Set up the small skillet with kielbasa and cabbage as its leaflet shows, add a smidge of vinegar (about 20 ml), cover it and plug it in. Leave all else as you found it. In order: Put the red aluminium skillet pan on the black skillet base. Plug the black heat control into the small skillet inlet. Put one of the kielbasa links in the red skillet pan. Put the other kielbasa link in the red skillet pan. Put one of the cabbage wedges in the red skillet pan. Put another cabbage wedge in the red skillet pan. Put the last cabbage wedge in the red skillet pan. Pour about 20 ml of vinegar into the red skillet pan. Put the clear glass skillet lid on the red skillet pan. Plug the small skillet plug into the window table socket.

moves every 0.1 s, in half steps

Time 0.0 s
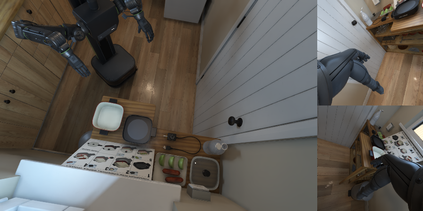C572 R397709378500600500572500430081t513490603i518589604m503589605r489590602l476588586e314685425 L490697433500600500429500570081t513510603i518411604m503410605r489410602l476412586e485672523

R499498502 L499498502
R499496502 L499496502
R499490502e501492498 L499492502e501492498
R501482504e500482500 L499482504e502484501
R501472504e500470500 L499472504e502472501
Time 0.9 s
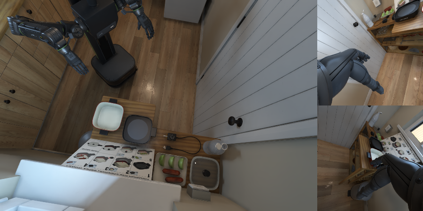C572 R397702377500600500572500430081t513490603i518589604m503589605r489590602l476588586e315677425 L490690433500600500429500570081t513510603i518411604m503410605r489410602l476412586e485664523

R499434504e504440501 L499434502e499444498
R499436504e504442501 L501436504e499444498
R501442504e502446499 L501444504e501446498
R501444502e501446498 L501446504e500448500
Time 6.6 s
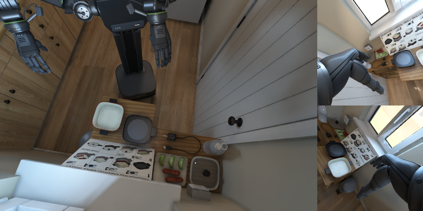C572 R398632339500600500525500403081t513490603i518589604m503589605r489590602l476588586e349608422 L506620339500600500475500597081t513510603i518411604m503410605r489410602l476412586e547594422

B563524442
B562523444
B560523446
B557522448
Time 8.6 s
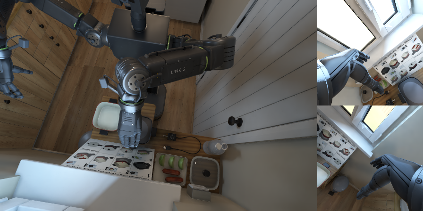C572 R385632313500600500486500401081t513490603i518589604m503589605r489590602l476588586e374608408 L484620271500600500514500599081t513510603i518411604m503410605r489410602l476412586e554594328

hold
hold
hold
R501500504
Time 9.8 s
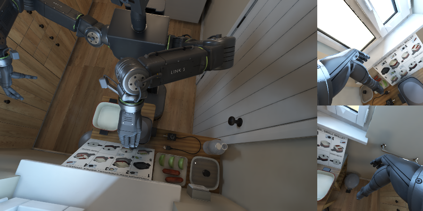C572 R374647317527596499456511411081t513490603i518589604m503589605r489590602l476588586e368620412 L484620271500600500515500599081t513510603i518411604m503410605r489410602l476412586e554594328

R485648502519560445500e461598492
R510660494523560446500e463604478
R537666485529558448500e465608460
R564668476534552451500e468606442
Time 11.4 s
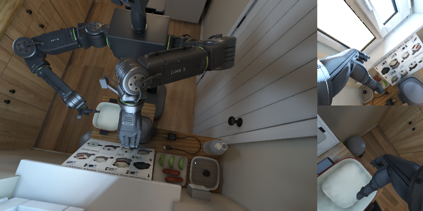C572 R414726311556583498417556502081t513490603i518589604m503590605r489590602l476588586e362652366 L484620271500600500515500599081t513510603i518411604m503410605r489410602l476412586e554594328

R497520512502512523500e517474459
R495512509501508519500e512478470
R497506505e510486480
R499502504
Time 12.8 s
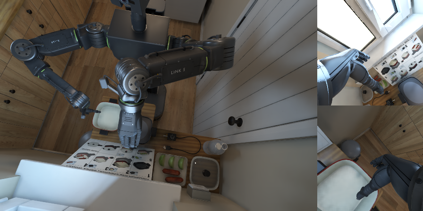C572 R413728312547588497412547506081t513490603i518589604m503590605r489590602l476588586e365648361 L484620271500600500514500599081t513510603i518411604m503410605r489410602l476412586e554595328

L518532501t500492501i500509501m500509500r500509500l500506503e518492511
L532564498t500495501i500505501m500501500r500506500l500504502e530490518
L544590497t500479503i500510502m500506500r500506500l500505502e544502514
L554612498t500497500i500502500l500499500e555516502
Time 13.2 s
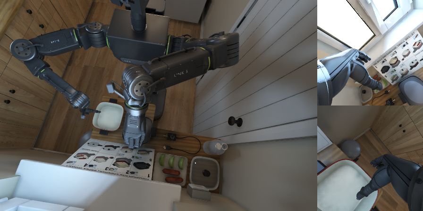C572 R413728312547588497412547506081t513490603i518589604m503590605r489590602l476588586e365648361 L487626271500600500515500599075t513504605i518418606m503415605r490417602l476417588e558593330

L562622500t500499499i500503499r500504500l500502501e565536489
L566628499m500503500r500502500l500502501
L566630499t500490500i500504500m500505500
L565630499t500501500i500499500m500501500
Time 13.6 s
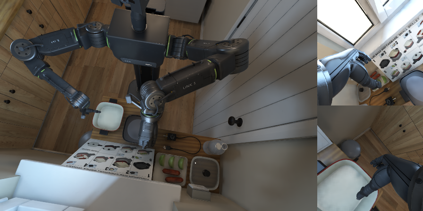C572 R413728312547588497412547506081t513490603i518589604m503590605r489590602l476588586e365648360 L498649270500600500515500599063t513498605i518422605m503421605r490421602l476419589e569600328

L562630500i500499500l500501501
R501498502 L562630500e559576474
L562632500e559590472
L563632498e563604475
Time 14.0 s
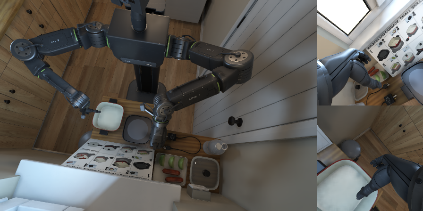C572 R413728312547588497412547506081t513490603i518589604m503590605r489590602l476588586e365648361 L508670270500600500515500599066t513500605i518422605m503421605r490421602l476420590e579611325

L565632497e559602483
L565632499e555606488
L562632500e549600496
L562634506e548604505
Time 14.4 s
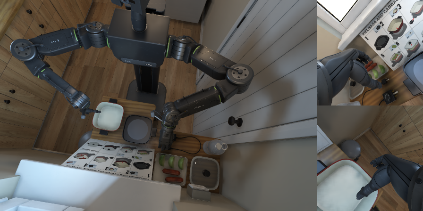C572 R413728312547588497412547506081t513490603i518589604m503590605r489590602l476588586e365648361 L518692269500600500515500599066t513500605i518422605m503421605r490421602l476421590e589628323

L565632511
L566626524e549592526
L570622533e548584536
L568614541e545576541
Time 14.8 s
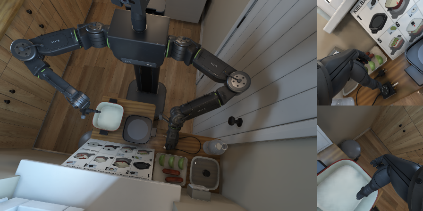C572 R413728312547588497412547506081t513490603i518589604m503590605r489590602l476588586e365648361 L527711271500600500515500599066t513500605i518422605m503421605r490421602l476421590e597643326

Re501504498 L566604540e540568544
L551582534e529554539
L538560527e521536529
L523534516
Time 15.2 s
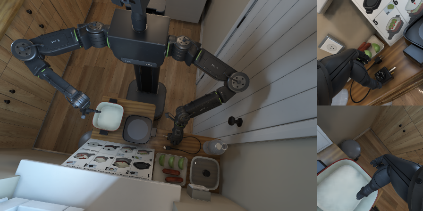C572 R413728312547588497412547506081t513490603i518589604m503590605r489590602l476588586e365648361 L538728277500600500515500599066t513500605i518422605m503421605r490421602l476421590e602653333

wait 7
L499498502
hold
hold
R499506502500502500500t500505501i500495501m500494500r500495500l500496502
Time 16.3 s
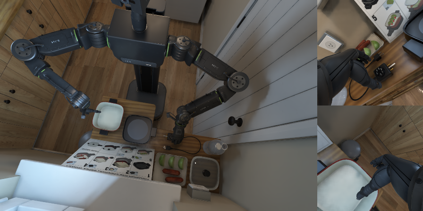C572 R413728312547588497412547506081t513490603i518589604m503590605r489590602l476588586e365648361 L539731278500600500514500599066t513500605i518422605m503421605r490421602l476421590e603654334

R501514504t500511501i500489501m500489500r500489500l500492504
R501532504t500511501i500487501m500488500r500488500l500492504
R502550507499502502500t500512500i500489500m500488500r500488500l500494503
R502562507t500509500i500494500l501494502
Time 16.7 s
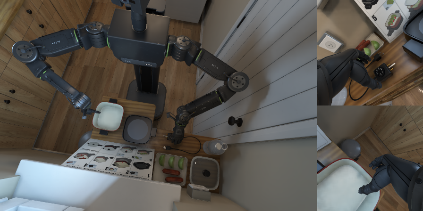C572 R413733312547588497412547507061t513502605i518575606m503576605r490577602l476580590e365650359 L539730278500600500515500599066t513500605i518422605m503421605r490421602l476421590e603654334

R502564507t500512500i500495500m500497500r500494500l501493502
R501550504t500502500i500499500m500498500r500499500l500498501e510516480
R499536502t500502500i500499500r500496500l500497500
Rt501519497i500489499m500493499r500497500l500496500
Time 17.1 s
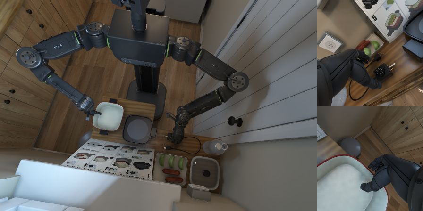C572 R414742313546589496412547507050t513509605i518572606m503572605r490572602l477574592e367653356 L539731278500600500515500599066t513500605i518422605m503421605r490421602l476421590e603654334

R499508502t500501500i500499500m500498500r500498500l500498500
Rt500508499i500495500m500496500r500499500l500499500
Rt499490500i500503500m500500501
Rt500493500l500499500
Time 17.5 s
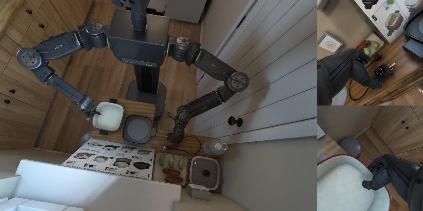C572 R414743313546589496412546507038t513517604i518566605m503568605r490569602l477571592e367654356 L539730278500600500515500599066t513500605i518422605m503421605r490421602l476421590e603654334

Rm500501500
hold
hold
R498500501
hold
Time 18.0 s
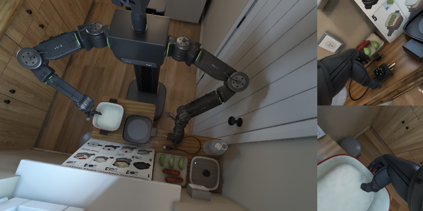C572 R413743313546589496412546507046t513510604i518568605m503569605r490569602l477571592e367654356 L539730278500600500515500599066t513500605i518422605m503421605r490421602l476421590e603654334

hold
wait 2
Rt500506500i500495500m500495500r500495500l500495500
hold
Ri500495500m500495500r500495500l500495500
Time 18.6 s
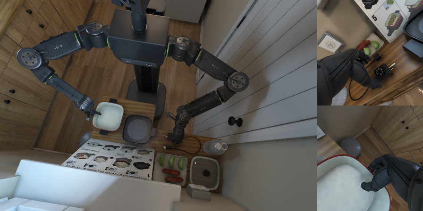C572 R413743313546589496412546507041t513512604i518566605m503566605r490567602l477568592e367654356 L539730278500600500515500599066t513500605i518422605m503421605r490421602l476421590e603654334

Rt500504500i500495500m500495500r500495500l500495500
Rt500503500i500495500m500495500r500495500l500495500
Rt500503500i500495500m500495500r500495500l500495500
Rt500503500i500495500m500495500r500495500l500495500
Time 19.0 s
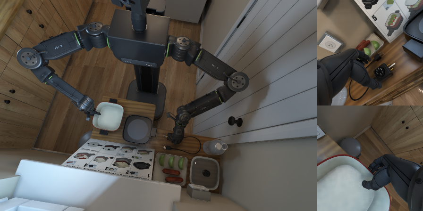C572 R413743313546589496412546507029t513518604i518559605m503559605r490560602l477561592e367654356 L539730278500600500515500599066t513500605i518422605m503421605r490421602l476421590e603654334

Rt500504500i500495500m500495500r500495500l500495500
Ri500495500m500495500r500495500l500495500
Rt500504500i500495500m500495500r500495500l500495500
Rt500504500i500495500m500495500r500495500l500495500
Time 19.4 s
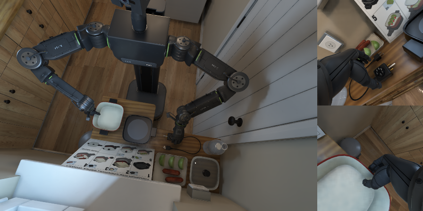C572 R413743313546589496412546507019t513521604i518553605m504553605r490554602l477555592e367654356 L539730278500600500515500599066t513500605i518422605m503421605r490421602l476421590e603654334

Rt500504500i500495500m500495500r500494500l500495500
Rt500504500i500495500m500495500r500494500l500495500
Rt500504500i500495500m500495500r500494500l500495500
Rt500504500i500494500m500495500r500494500l500495500
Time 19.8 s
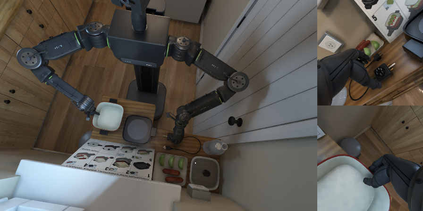C572 R413743313546589496412546507008t513526604i518547606m504547606r490547603l477549592e367654356 L539730278500600500515500599066t513500605i518422605m503421605r490421602l476421590e603654334

Rt499505500i500495500m500495500l500495500
Rt499505500i500498500
Rt500505500i500499499
R501494502499498498500t501507498i499493498m500497499r500497500l500497500
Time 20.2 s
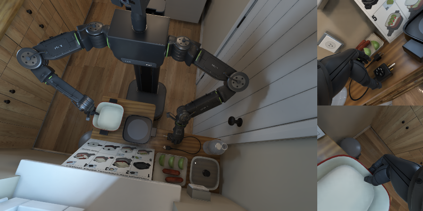C572 R413743313546589496412546507001t512530605i518544606m503543606r490542602l477544592e367654356 L539730278500600500515500599066t513500605i518422605m503421605r490421602l476421590e603654334

R501486504499498496500t503524489i499485493m500492496r500496500l500496500
R502472507496494491500t506537477i498477488m501488493
R502452509495492488500t507540472i498474485m501487492r501493496
R503432505493490486500i499473484m502487492r502493496
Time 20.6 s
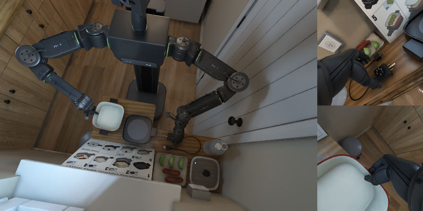C572 R413741313549587496413549505000t513533604i516543606m503542605r489540603l477540592e365653359 L539731278500600500515500599066t513500605i518422605m503421605r490421602l476421590e603654334

R506418500495486488500t505539473m502486492
R513416489496480491500i497471483r501498499
R524426473500472494500t502539473r500501500e505468491 L501498502
R536442460499464496500
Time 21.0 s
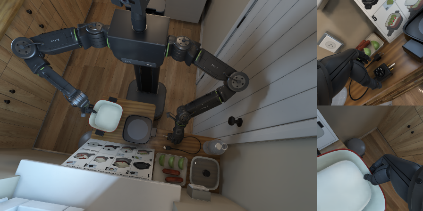C572 R415728313553585499416553496000t516533604i518544606m503540605r491536600l477540592e363649364 L539730278500600500514500599066t513500605i518422605m503421605r490421602l476421590e603654334

R545456448501456496500t502538473m502489493r500499499
R552470444499452498500
R557480443499452498500
R559488443499452498500
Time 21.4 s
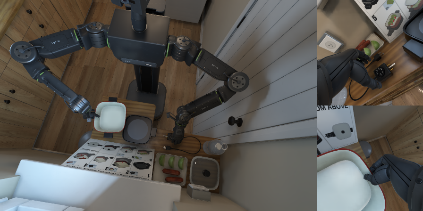C572 R423722303552584514420554474000t516533604i518544606m503540605r491536600l477540592e369645354 L539730278500600500515500599066t513500605i518422605m503421605r490421602l476421590e603654334

R561494442499452498500
R564496440499450498500t501538474e555496428
R566496441499450496500e558498431
R567496443499450496500e561498434
